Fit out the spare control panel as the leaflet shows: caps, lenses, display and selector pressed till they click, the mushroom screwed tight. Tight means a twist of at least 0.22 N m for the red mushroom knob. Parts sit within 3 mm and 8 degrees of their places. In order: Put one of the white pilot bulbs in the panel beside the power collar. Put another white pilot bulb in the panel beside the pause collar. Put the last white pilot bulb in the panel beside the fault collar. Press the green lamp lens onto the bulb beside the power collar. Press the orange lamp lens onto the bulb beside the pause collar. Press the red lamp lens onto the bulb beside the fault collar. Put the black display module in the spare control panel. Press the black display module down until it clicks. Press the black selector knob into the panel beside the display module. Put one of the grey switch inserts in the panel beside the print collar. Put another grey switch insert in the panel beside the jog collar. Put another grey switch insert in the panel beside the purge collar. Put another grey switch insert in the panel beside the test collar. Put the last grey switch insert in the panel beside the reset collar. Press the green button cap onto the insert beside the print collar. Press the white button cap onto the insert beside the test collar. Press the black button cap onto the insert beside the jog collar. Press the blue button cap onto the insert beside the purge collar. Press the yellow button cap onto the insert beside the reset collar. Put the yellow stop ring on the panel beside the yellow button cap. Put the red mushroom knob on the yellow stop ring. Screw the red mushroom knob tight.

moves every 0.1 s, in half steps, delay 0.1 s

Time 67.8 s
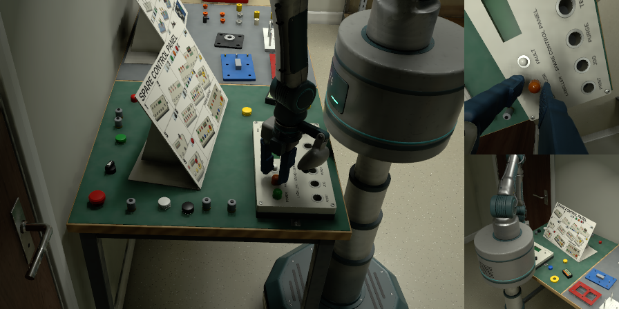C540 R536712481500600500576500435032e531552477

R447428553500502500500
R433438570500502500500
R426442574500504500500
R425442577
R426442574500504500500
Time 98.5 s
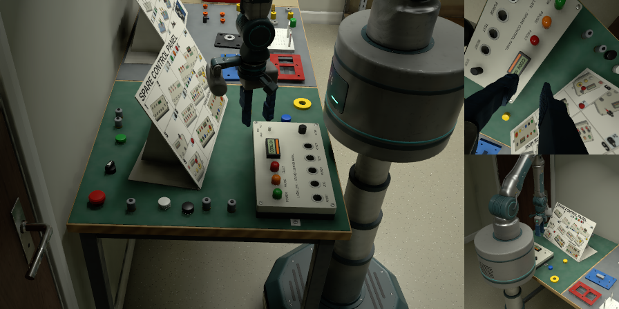C540 R510690511500600500409500460041e528530515

R405430483500460500503
R405430483501460502497
R406430485501458502500
R406430485498458501496
R406430485498458501506
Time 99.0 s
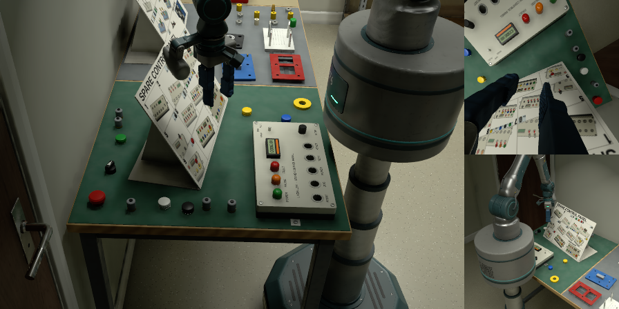C540 R486672507500600501429501429041e533525517

R404432485500460500500
R403434483500460500500
R401438484500460500500
R399444482499458502500
R394452482499458502500
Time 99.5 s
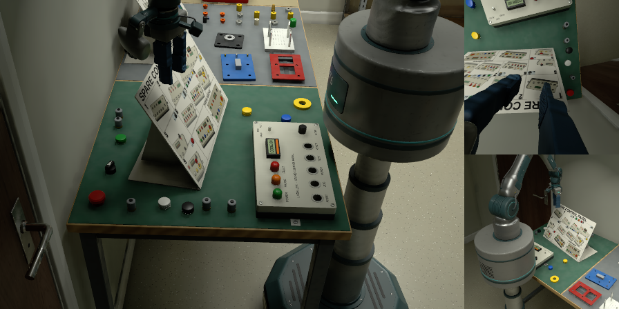C540 R464658504501600500455501411037e531527517

R392470482498458501500
R392494482500460500500
R406536485501460502500
R425572487501458502500
R453600491499458502500
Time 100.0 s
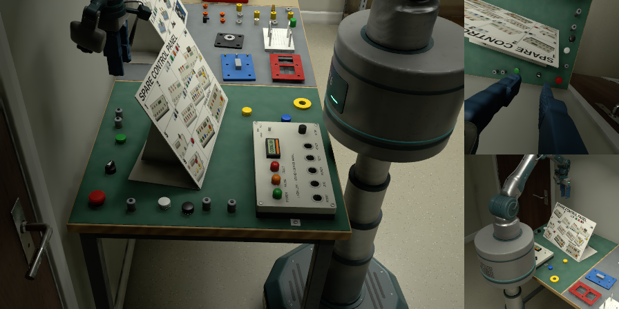C540 R435656499501600501494501400037e516548514

R474612495499460502500
R489618499499460502500
R496618499499458502500
R498620501499458502500
R500620500499460502500
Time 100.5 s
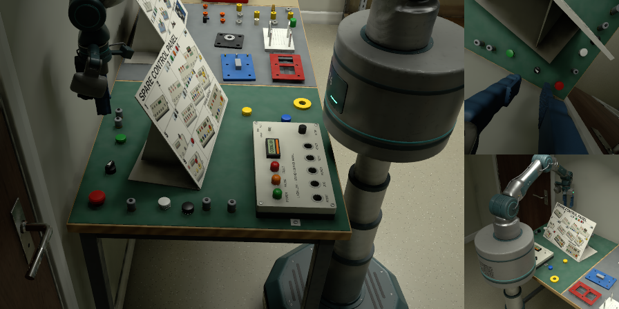C540 R429684498501600500530500405037e507570513

R502622501501468502500
R502618501501476502500
R504598501
R504574501499496502500
R502546501
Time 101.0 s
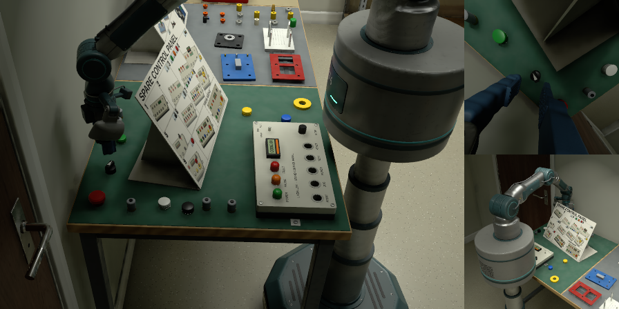C540 R428710498501600501550500413037e504589512

R504528501
hold
R504502501
hold
hold
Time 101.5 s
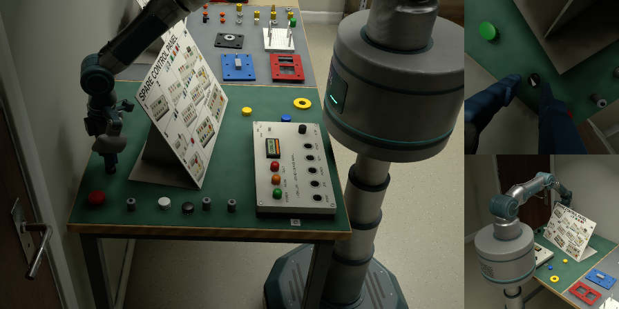C540 R428717498500600500550500413037e504595512

hold
hold
R504496501
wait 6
R503508503
R504518505
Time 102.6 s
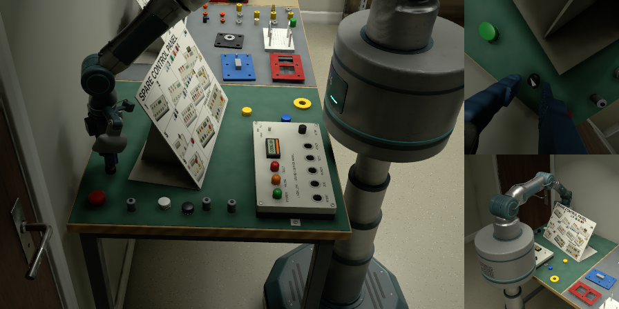C540 R429717498500600500550500413037e504595512

R504532505
R501534502
R502534501
R501522502
R501512504
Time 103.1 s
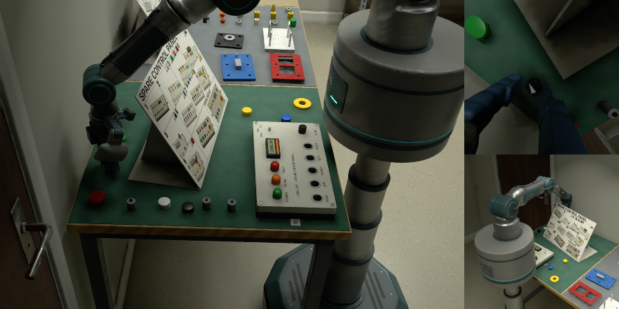C540 R428726498500600500550500413037e504605513

hold
R502500501
hold
R502498501500500500462
hold
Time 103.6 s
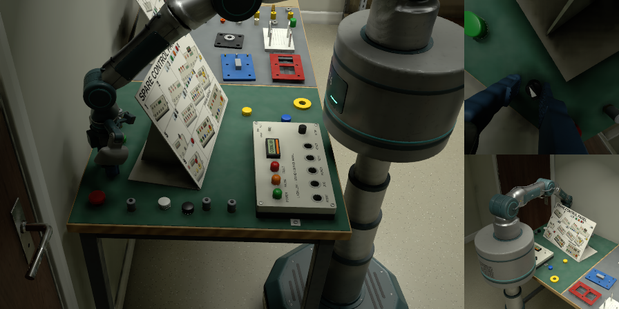C540 R428727499500600500550500413037e504606513

hold
R504496501
hold
hold
R504482501
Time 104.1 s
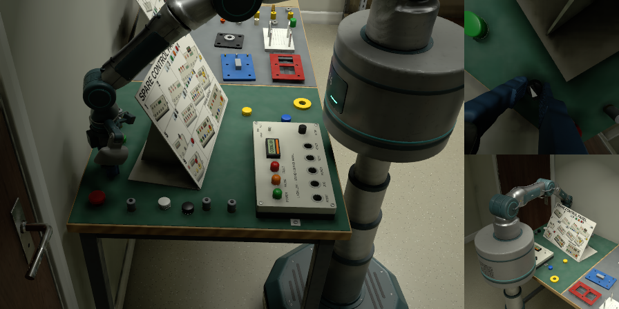C540 R428727499500600500550500413026e504606513

R504464501
R502432501
R504408501
R502386501
R505378503
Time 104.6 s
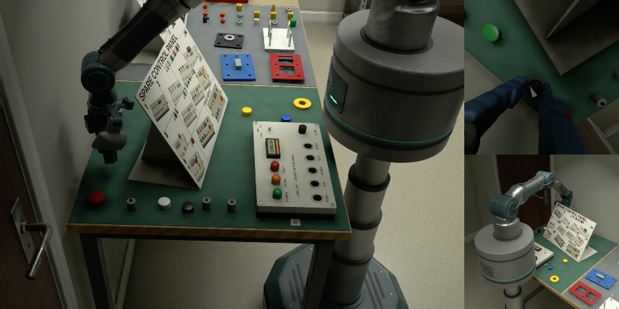C540 R428711499499600500550500413026e504588513

R505376503
R505376503499496498500
R506376500499484498500
R507374502501470498500
R511374503501462498500
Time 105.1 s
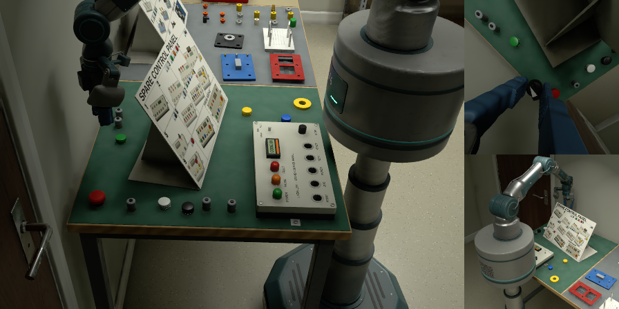C540 R429683499499600500556500417026e508568514

R516376504499460498500
R525380507500460500500
R537386512500458500500
R561406517501458498500
R587432524501460498500
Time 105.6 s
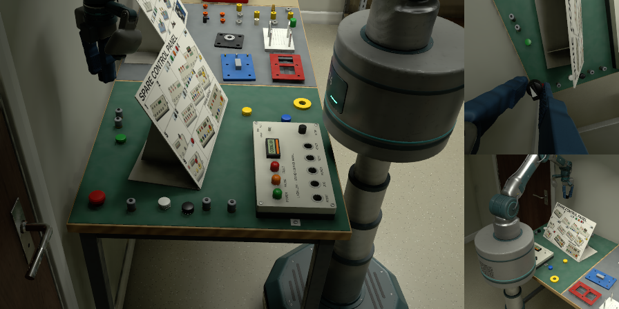C540 R434654500499600500581501442026e517546515

R605474529501460498500
R614508533499460498500
R612538533499460498500
R608548532499460498500
R603556532501460498500
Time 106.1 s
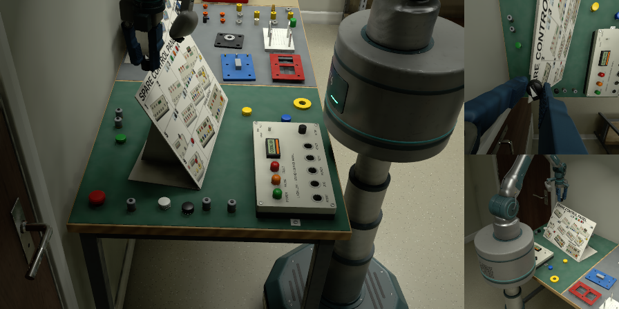C540 R460653507499600500596501473026e531526519

R602560532501460498500
R600562535500460500500
R599564537500460500500
R594564543500460500500
R592564548501462498500
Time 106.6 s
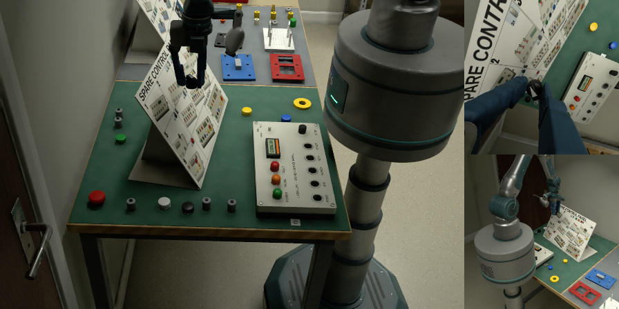C540 R487671517499600500599501512026e534523523

R587564553499462498500
R588564555500460500500
R587564553500460500500
R592564550502460499500
R592564543502460499500
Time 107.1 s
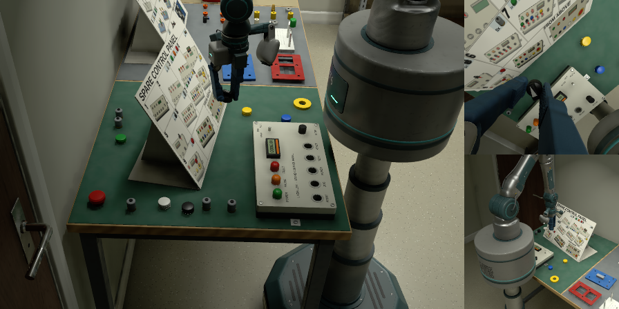C540 R509688530500600500589500545026e527530530

R594564541500460500500
R593566537500460500500
R590564536502462499500
R575558528502468499500
R554548519502474499500
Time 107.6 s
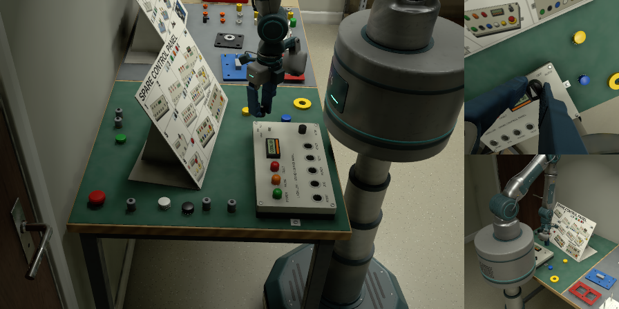C540 R529703538500600500571500570026e517542538

R528534510500484500500
R512522505500490500500
R504510501
R504502499
hold
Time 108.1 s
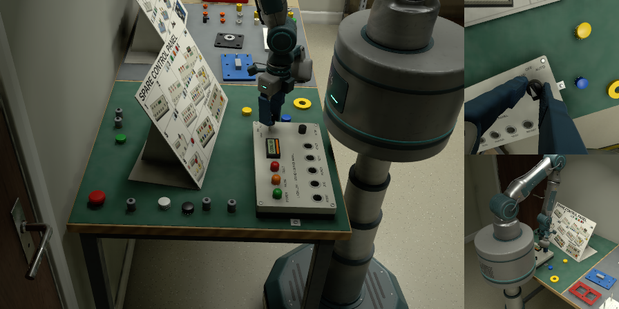C540 R535710540500600500563500578026e512553542

hold
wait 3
R499498498
hold
hold
hold
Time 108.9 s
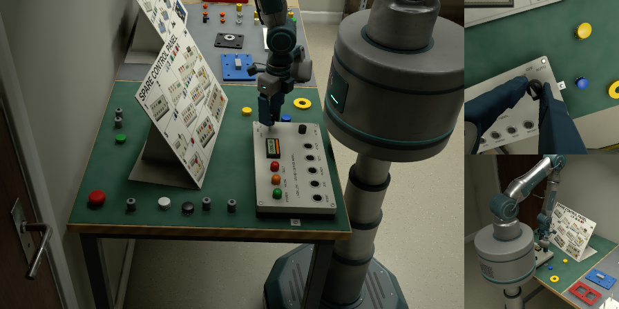C540 R534710540500600500563500577026e512553542

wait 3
R504502499
R504506499
R504510499
R504510499
R504510499501500502500
R501510498
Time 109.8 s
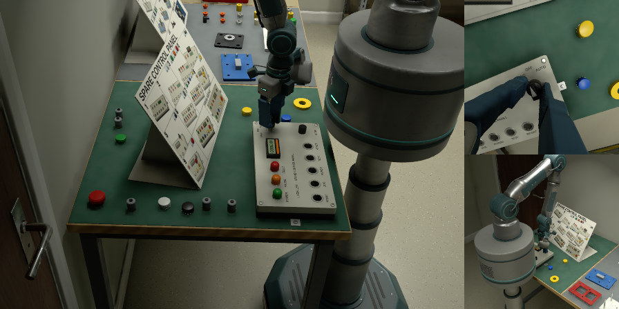C540 R535712540501600500563500577026e511556542

R501510498
R502510499
R502510499
R502510499
R502510499
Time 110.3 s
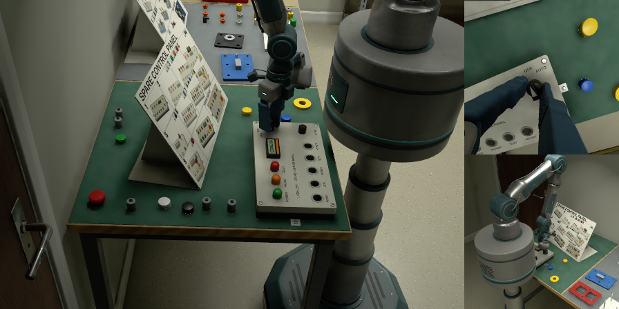C540 R535715540500600500563500577026e509560542

R502510499
hold
R502506499
hold
hold
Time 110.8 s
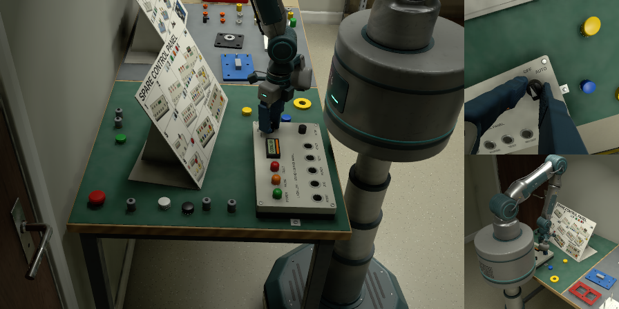C540 R535716540499600499563501577026e509561542

R502502499
R502498499
R502496499
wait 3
R502498499500500500515
R502498499500500500511
hold
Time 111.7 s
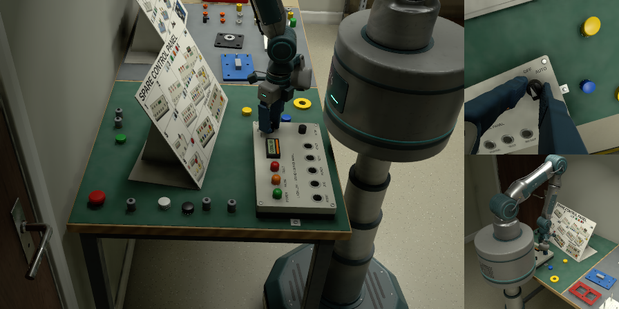C540 R535716540500600500563501577040e509560542

hold
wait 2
R502496501
R504490501
R504470501
R502448499500502500503
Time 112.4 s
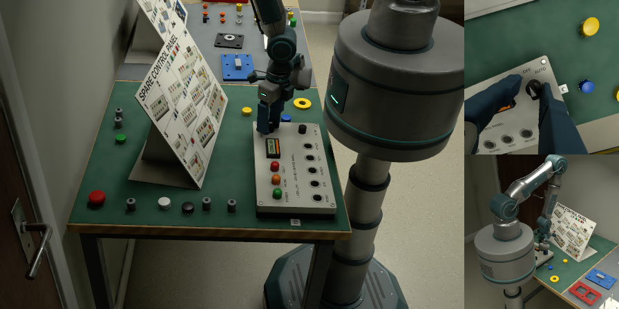C540 R535716540500600500563500577037e509560542

R486428502500510500503
R467422502500520500497
R439422504500528500500
R420426505500530500500
R411428508500532500500
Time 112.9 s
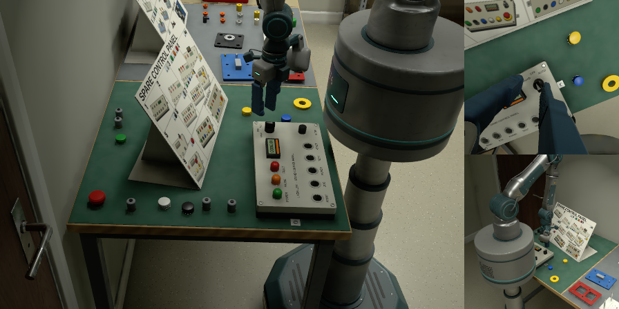C540 R526698541499600500574501567034e522536541

R411428508500532500500
R415424509500532500500
R420420512500532500496
R427414514500532500500
R429414515500532500500
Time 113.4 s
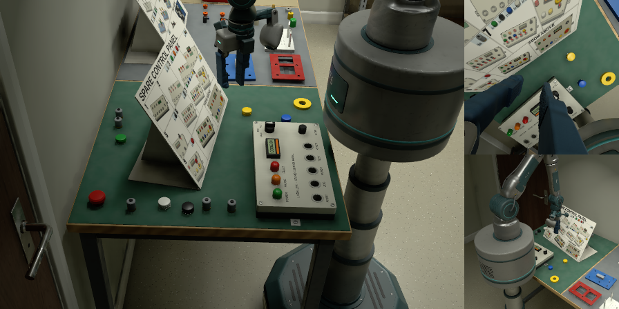C540 R504679544500600500590500544034e534522540

R422420511500532500500
R413428509500532500500
R406436505500532500500
R403442504501532502500
R401448503501532502500
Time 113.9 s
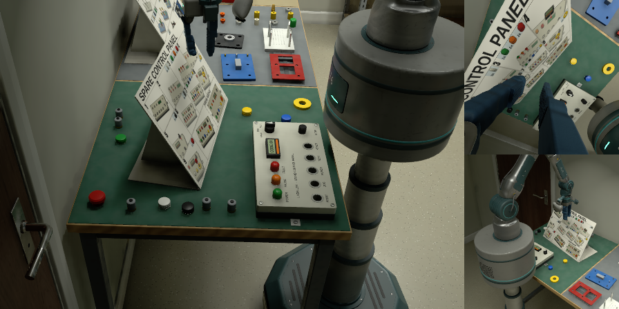C540 R485662546500600500598500520030e539518540

R399452503501532502500
R395456504500530500500
R393462505500530500500
R390472504501532502500
R392484501501532502500
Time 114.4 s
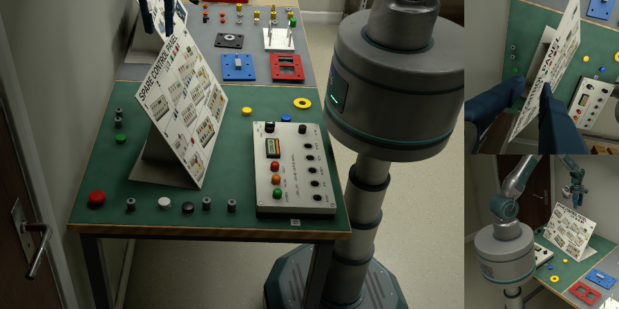C540 R456650548501600500599499490030e529527540

R394506503501532502500
R402532502501532502500
R421566501501532502500
R444590500499530504500
R466606500499528504500
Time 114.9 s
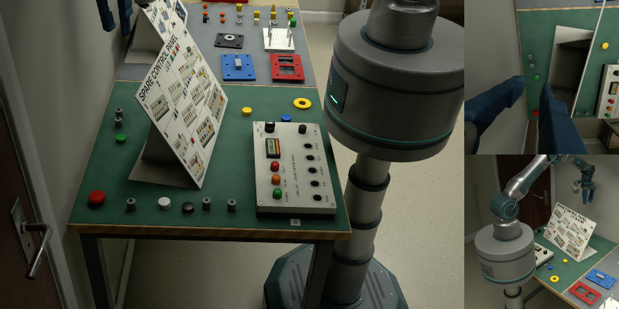C540 R432657549502600500593499462030e514549540

R481610499501526504500
R489614499501516502500
R493616498
R498616499
R502614499
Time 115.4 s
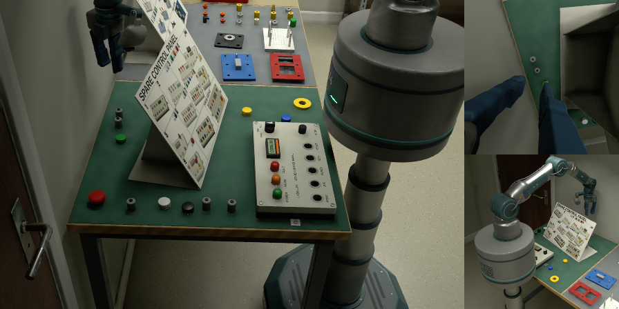C540 R427683549501600500586499449030e507566541

R504614499
R504610499
R501592498
R502570499
R504542499
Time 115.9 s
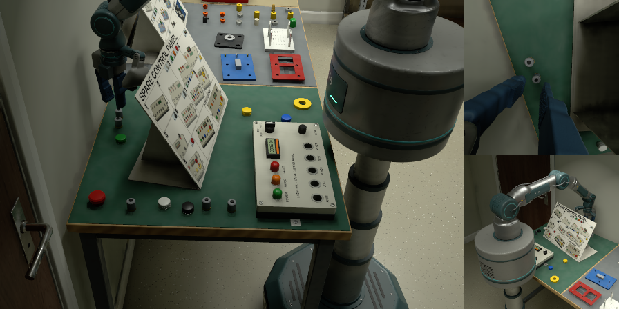C540 R427711549501600500586499449030e503588541

R504524499
R501508498
hold
hold
hold
